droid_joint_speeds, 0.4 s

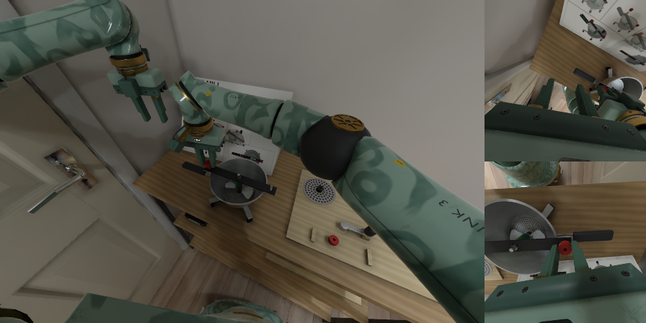R joints 97 -23 -89 47 -128 111 -141, 475 164 130, 0 -1 -100, 10 99 -1, 25. L joints 116 51 -95 89 144 -123 80, 520 315 247, 0 -1 -100, 0 -100 1, 42. Torso joints 317. Base. Camera 154 12 493, 68 10 -73, 14 -99 0

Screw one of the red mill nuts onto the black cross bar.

[-0.01, 0.00, -0.01, 0.00, 0.00, 0.00, 0.00, 0.62, 0.00, 0.00, 0.00, 0.00, 0.00, 0.00, 0.00, 0.62, 0.000, 0.000, 0.000, 0.000]
